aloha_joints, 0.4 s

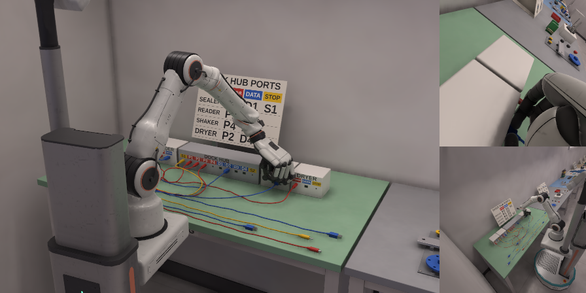R joints 16 32 99 -62 61 94, 604 -281 35, 1 3 -100, -12 -99 -4, 1, tips 25 51 154, 26 82 157, 9 64 89, -14 61 80, -31 59 73. Torso joints 521. Base. Camera -1066 -736 831, 87 36 -35, 38 -92 -1
[0.281, 0.563, 1.721, -1.082, 1.073, 1.638, 0.01, 0.025, 0.051, 0.154, 0.026, 0.082, 0.157, 0.009, 0.064, 0.089, -0.014, 0.061, 0.080, -0.031, 0.059, 0.073, 0.521, 0.000, 0.000, 0.000]

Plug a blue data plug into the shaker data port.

[0.273, 0.599, 1.661, -1.074, 1.116, 1.634, 0.00, 0.028, 0.075, 0.141, 0.031, 0.059, 0.142, 0.009, 0.064, 0.089, -0.014, 0.060, 0.080, -0.030, 0.059, 0.072, 0.521, 0.000, 0.000, 0.000]
